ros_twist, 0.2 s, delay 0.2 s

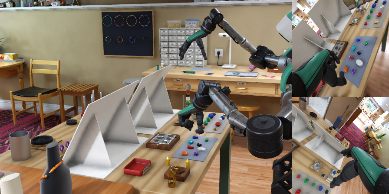R 539 -286 327, 0 0 -100, 100 0 0, 96, tips 15 -12 123, 21 106 124, 4 106 125, -13 107 122, -28 104 102. L 445 135 96, 0 1 -100, -80 60 1, 17, tips 17 -24 106, 17 -68 108, 6 -43 74, -10 -40 66, -21 -39 59. Base. Camera 149 1463 583, 33 -91 -24, -94 -34 -3

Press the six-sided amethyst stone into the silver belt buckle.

right_twist: {linear: {x: 0.000, y: 0.000, z: 0.000}, angular: {x: 0.00, y: 0.00, z: 0.00}}
right_gripper: {position: 0.096}
right_thumb: {thumb_x: 0.000, thumb_y: 0.000, thumb_z: 0.000}
right_index: {index_x: 0.000, index_y: 0.000, index_z: 0.000}
right_middle: {middle_x: 0.000, middle_y: 0.000, middle_z: 0.000}
right_ring: {ring_x: 0.000, ring_y: 0.000, ring_z: 0.000}
right_little: {little_x: 0.000, little_y: 0.000, little_z: 0.000}
left_twist: {linear: {x: -0.009, y: -0.005, z: -0.121}, angular: {x: -0.01, y: 0.01, z: -0.05}}
left_gripper: {position: 0.012}
left_thumb: {thumb_x: 0.000, thumb_y: -0.019, thumb_z: -0.004}
left_index: {index_x: 0.000, index_y: 0.030, index_z: -0.010}
left_middle: {middle_x: 0.000, middle_y: 0.000, middle_z: -0.005}
left_ring: {ring_x: 0.000, ring_y: 0.001, ring_z: -0.009}
left_little: {little_x: 0.000, little_y: 0.000, little_z: 0.000}
cmd_vel: {linear: {x: 0.000, y: 0.000}, angular: {z: 0.00}}
